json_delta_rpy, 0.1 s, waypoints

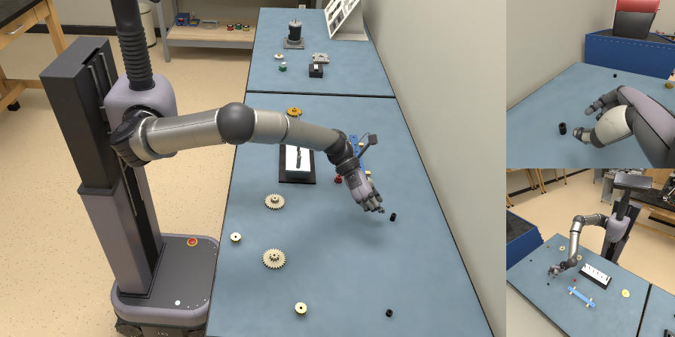R 694 -191 59, 70 -2 -72, -3 -100 0, 14, tips 12 20 105, 13 58 105, 5 37 63, -8 34 56. Base. Camera 414 -879 770, -5 75 -66, 100 8 0

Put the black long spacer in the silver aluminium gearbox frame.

{"arm": {"position": {"x": 6.4, "y": 0.4, "z": -8.1}, "rotation": {"roll": -0.2, "pitch": 1.1, "yaw": 0.8}, "thumb": {"thumb_x": -0.2, "thumb_y": 0.5, "thumb_z": -0.3}, "index": {"index_x": 0.3, "index_y": 0.1, "index_z": 0.2}, "middle": {"middle_x": 0.0, "middle_y": 0.0, "middle_z": 0.1}, "ring": {"ring_x": 0.0, "ring_y": 0.0, "ring_z": 0.1}}, "base": {"forward": -0.8, "left": 0.7, "turn_left": 0.0}}
